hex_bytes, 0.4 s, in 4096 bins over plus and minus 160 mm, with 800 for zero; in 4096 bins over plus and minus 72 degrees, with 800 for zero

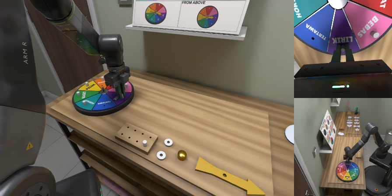R -135 391 544, 0 100 0, 51 0 86, 12. Base. Camera 444, -3 61 79, 100 5 0

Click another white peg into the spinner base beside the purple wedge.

800800800800800800C98800800800
